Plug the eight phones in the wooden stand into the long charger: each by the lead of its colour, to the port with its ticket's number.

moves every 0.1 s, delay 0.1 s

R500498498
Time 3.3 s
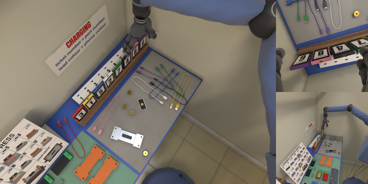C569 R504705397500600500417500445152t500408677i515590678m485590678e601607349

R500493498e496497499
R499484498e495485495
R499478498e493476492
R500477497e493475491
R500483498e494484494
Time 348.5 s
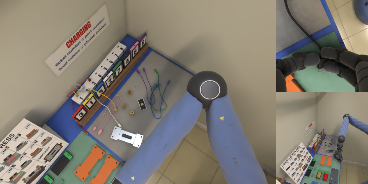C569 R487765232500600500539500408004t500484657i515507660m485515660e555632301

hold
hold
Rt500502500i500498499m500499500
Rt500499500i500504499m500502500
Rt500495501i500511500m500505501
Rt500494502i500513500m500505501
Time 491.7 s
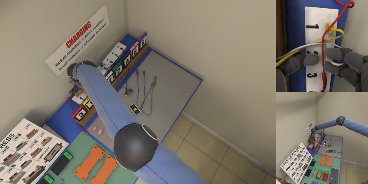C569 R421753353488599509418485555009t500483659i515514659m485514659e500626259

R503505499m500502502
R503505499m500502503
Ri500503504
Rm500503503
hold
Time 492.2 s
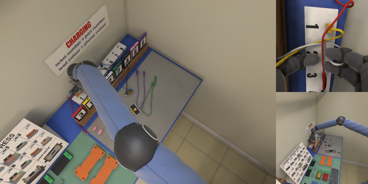C569 R421753353488599509418485555009t500483659i515514659m485514660e500626259

Ri500503505
Rt500497500i500507505m500507503
R502503499i500508505m500508503
R502500499i500509505m500508503
R502495499m500506502
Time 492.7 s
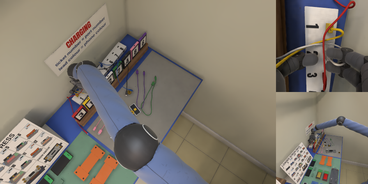C569 R421753353488599509418485555015t500481659i515518661m485519661e500626259

R502489499i500507503
R501481498i500504501m500501500
R500474497i500498498m500497499
R500471495i500495497m500496498
R499472493
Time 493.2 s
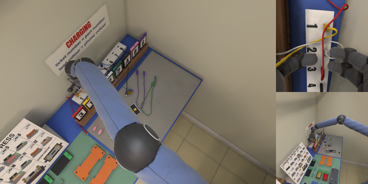C569 R421744353488599508418486555018t500480659i515522662m485520661e501620257

R494478488i500497498
R491485482
R488495477
R486502476
R489505482
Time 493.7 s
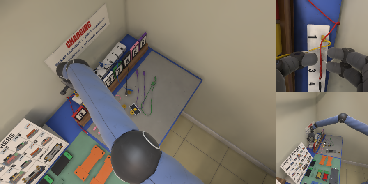C569 R415739344489599508418486555016t500480659i515519660m485519660e499615250

R493505488
hold
R501499498
hold
R501498498
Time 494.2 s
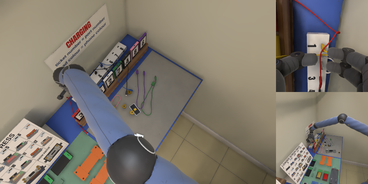C569 R413740341489599508418486555016t500480659i515519660m485519660e498616249

R501499498t500503500i500496500m500496500
R501501499t500502499i500498499m500498499
R501505499t500502500i500497500m500497500
R502510499t500502498i500498499m500497499
R502514498t500506497i500495498m500495498
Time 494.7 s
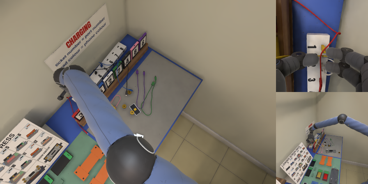C569 R413743341489599508418486555010t500483658i515516660m485516660e497617249

R501514498t500501500i500499500m500499500
R501511499t500502499i500498499m500498499
R502508499t500497502i500502501m500502501
R502506498i500502501m500502501
R502504498t500497502
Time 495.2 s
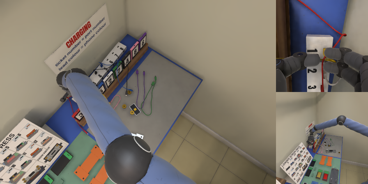C569 R413750340489599508418486555008t500484658i515514659m485514659e495621250

R501502499t500498502i500501501
R501502499t500499501m500501501
R501503499
R501504499
R501505499t500501500
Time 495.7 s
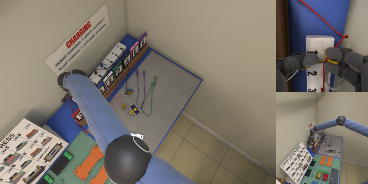C569 R413752341488599508418486555011t500482659i515515660m485515659e495622250

R502506498
R501506498
R501506499t500501499m500503503
R501506499m500503504
Rt500501499m500504505
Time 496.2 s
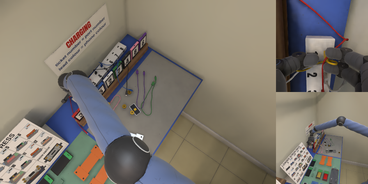C569 R413753341488599509418485555008t500483659i515515659m485513657e495624250

Rm500505506
Rm500506507
Ri500501501
Rm500507508
Rm500508508
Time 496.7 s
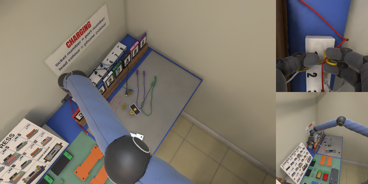C569 R413753341488599509418485555008t500483658i515515660m485513657e494624250

Rm500508509
Ri500501501m500509509
Rm500510509
Rm500510509
Rm500511509
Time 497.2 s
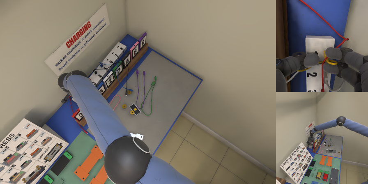C569 R413753341488599509418485555008t500484658i515515660m485513658e494624250

Rm500511510
Rt500496500i500504501m500516510
R502503499t500495500i500505501m500517510
R502499499t500495500i500505501m500518510
R501494499t500498500m500518509
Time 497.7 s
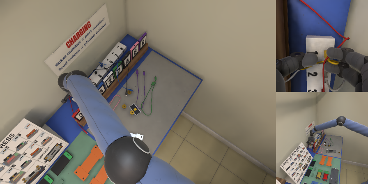C569 R413752340488599509418485555017t500479658i515519661m485517661e495623250

R500488498t500501500i500502500
R500482498i500499499
R500475496t500502500i500498499m500518503
R499471494t500506497i500494497m500505500
R497474493t500510495i500492496m500495497
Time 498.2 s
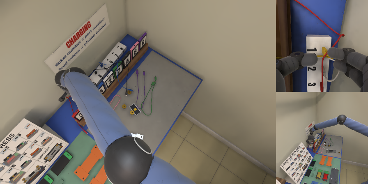C569 R412743339488599508418486555025t500481658i515518660m485540669e496617248

R497481495t500498501i500501500m500498496
R498489497i500503502m500493492
Rm500493494
Rm500491496
Rm500491499
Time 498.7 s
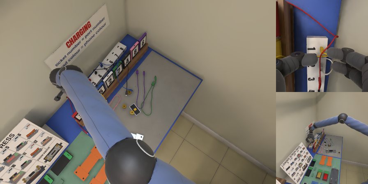C569 R411738338489599508418486555021t500480659i515518660m485528661e497614247

Rm500494499
R502494499t500491500i500510500m500502500
R502487499
R502477499m500504500
R503465499
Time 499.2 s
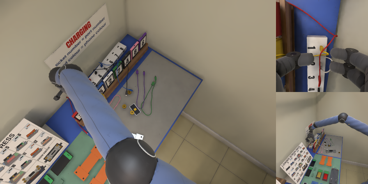C569 R411733339488599508418486555033t500472659i515527660m485527660e498612247

R506456498500503500500
R510451497500509502500
R514454497499516503500
R517461495499521504500
R519468495499524505500e521471498
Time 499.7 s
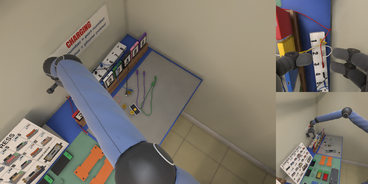C569 R417711337486598510432483572035t500471659i515528660m485528660e507594242

R519471494498525506500e530469505
R522472493498526507500e539467511
R525474492498526507500e542470512
R526475492498527507500e541474512
R528480491498527508500e542477513
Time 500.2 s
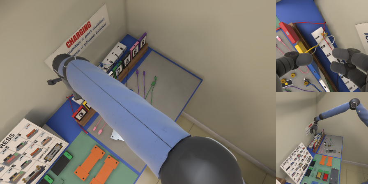C569 R428697334478596515476480595035t500471659i515528660m485528660e530574244

R533488489498528510500e546478514
R537494488498528512500e548480514
R541497487497527512500e550483514
R544500486496526513500
R547504485496526514500
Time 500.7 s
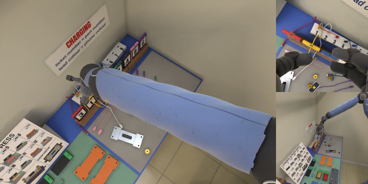C569 R448694329467591524530486594035t500471659i515528660m485528660e560561250

R550512484496522513500
R553519483497518511500
R544519486498513508500e541505521
R531514489499508506500e536511526
R515508495e520512520
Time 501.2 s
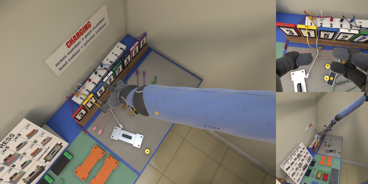C569 R471702321457585531558500581035t500471659i515528660m485528660e587559259

R506503498
hold
hold
hold
hold
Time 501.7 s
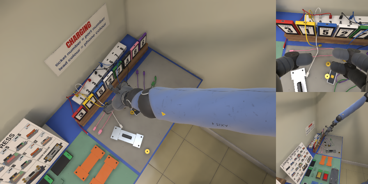C569 R472704321457585531559500581035t500471659i515528660m485528660e589560260

hold
R501498500
R501498500
hold
hold
R503505495498501499500t500507500i500495500m500495500e502511515
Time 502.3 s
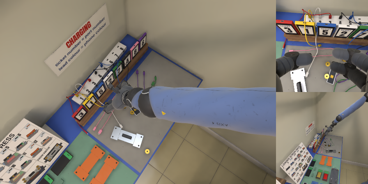C569 R472704321457585531559500581035t500471659i515528660m485528660e589560260

R504513489496502497500e505520526
R505525482494503493500i500495500m500495500e504532538
R505535475492503490500i500495500m500495500e498542545
R505542471490504489500t500501500e483537535
R505545468489505488500t500498500i500499500m500499500
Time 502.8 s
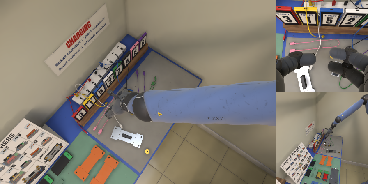C569 R474717313468592523562502578021t500478659i515521660m485521660e589575277

R506545467489504487500t500501499i500498499m500498499
R507545469489504486500t500500499i500499500m500499500
R507545477490503487500t500502499i500498499m500498499
R507544485491502488500t500500501i500501500m500501500
R506535491493501491500t500501501i500500501
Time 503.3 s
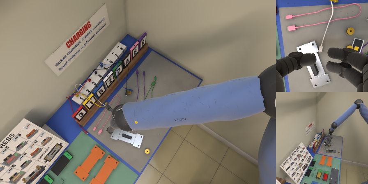C569 R477742298492599506568501573018t500478658i515519659m485519660e570588283

R505522495495500494500i500500501m500501501
R503508498497500497500
R502500498499500499500
hold
hold
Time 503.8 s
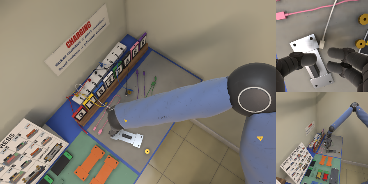C569 R479751296500600500569500573018t500479659i515519660m485520660e565592285

hold
hold
R500499499
hold
R500498499
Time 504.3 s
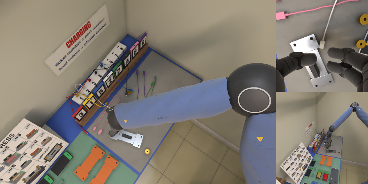C569 R479751296500600500569500573018t500479659i515519660m485520660e564592285

hold
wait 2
R500503501500502500500
R499509502500504500500
R497517504500507500500
R496522505500508500500
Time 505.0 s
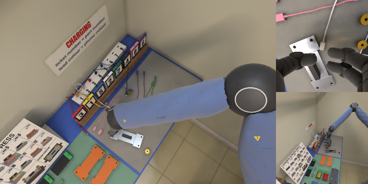C569 R478754297500600500572500570018t500479659i515519660m485520660e563596287

R498521504500506500500
R499516502501503501500
R501509500
R502504499
R504501501500500500500
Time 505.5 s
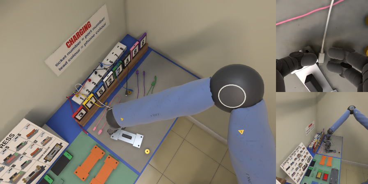C569 R476764299500600500577500564018t500479659i515519660m485520660e560602290

R506500503
R508499505
R509499506
R509500507
R509500506
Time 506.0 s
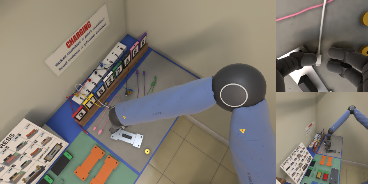C569 R480764301500600500577500564018t500479659i515519660m485520660e562602291

R509500506
R510500506
R507499505
hold
R498497500
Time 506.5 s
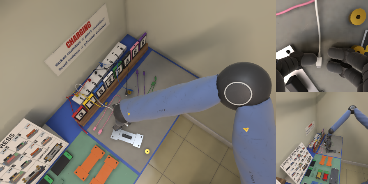C569 R483765304500600500577500564018t500479659i515519660m485520660e564602291

R494496498i500501500
R495496498
R498496499
hold
hold
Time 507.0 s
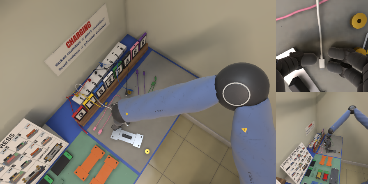C569 R481764304500600500577500564019t500479659i515520660m485520660e563602291

hold
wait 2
R501495499500496500500t500501499i500499499m500499499
R501493498500491500500t500503499i500497499m500497499
R501493497500488500500t500501500i500499500m500499500
R502496497500488500500t500502499i500498499m500498499
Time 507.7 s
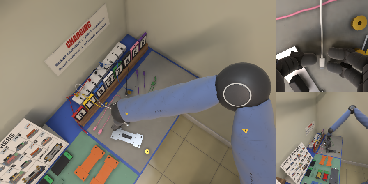C569 R481763304500600500571500571016t500480658i515518660m485518660e562600289

R501502498500492501500t500499500i500501500m500501500
R501507499t500500501i500500501m500500501
R501507500500499500500i500500501m500500501
R501505500
hold
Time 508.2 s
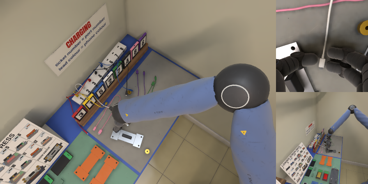C569 R481765304500600500563500577015t500480659i515518660m485518660e561601289

hold
Rt500504500i500496500m500495500
R502500499t500505500i500495500
Rt500505500i500495500m500495500
Rt500504500i500495500m500494500
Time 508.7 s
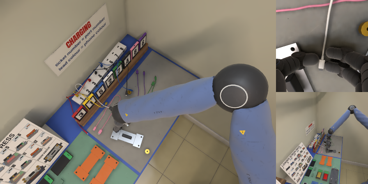C569 R481766304500600500563501577008t500484659i515515660m485514660e561601290

Rt500504500i500495500
Rt500499500i500495500m500500499
Ri500494499
Ri500494499
Ri500494500
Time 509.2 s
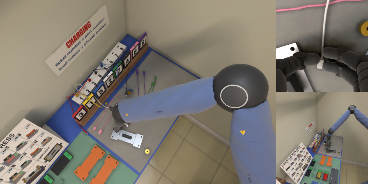C569 R481766304500600500563500577004t500484659i515508660m485513660e561601290

Rt500501500i500499500
Rt500504498i500499498m500498499
Rt500505498i500499498m500497499
hold
hold
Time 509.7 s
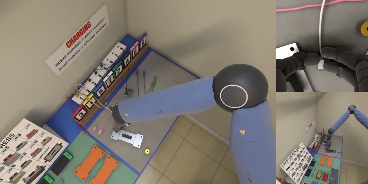C569 R481766304500600500563500577003t500485658i515507660m485513660e561601290

hold
R502497499
R502493499
R501490500
R501488500i500497499
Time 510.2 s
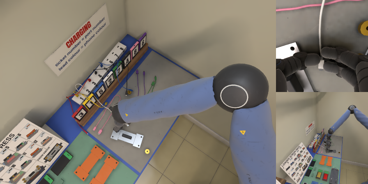C569 R481764304500600500563500577002t500485658i515507660m485513660e562600289

R501486499m500496498
R501483499t500504498
R501480499i500497498m500495498
R501480499
R501487499
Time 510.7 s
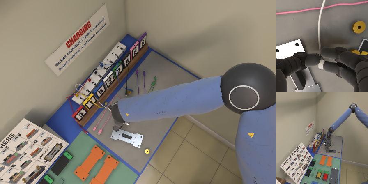C569 R481756304500600500563500577002t500485658i515506660m485513660e565594286

hold
hold
R498492503502500503500t500506497i500496498
R496483506505500506500t500508496i500494497m500493497
R493471511509499512500m500492496
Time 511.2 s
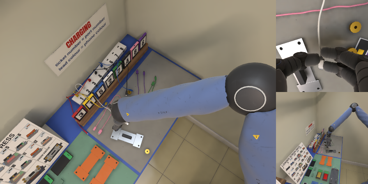C569 R480753305497600502563500577001t500486659i515506660m485513660e567591285

R490462515512498516500t500509495i500494497
R489455519514498519500m500491496e537479494
R488452523516498521500e540481494
R489450526518498523500i500495497e543486496
R490451528518498524500e542493500
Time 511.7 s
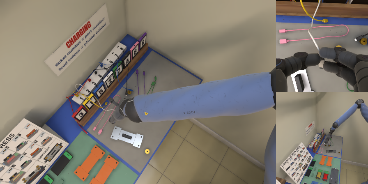C569 R473731316466591525560501580000t500486659i515504659m485513661e588580281

R491455534517499523500
R493459541517499523500
R494466546516498522500
R494474548514497522500
R493488549511492520500
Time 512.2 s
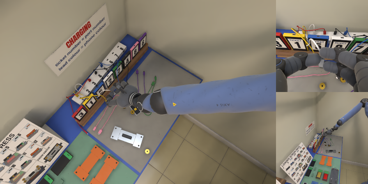C569 R468709337434560546558500582000t500486659i515504659m485513661e608584286

R492501547509488518500
R491510540507488515500
R489513531505490512500
R487512520504494508500
R487511512504498506500
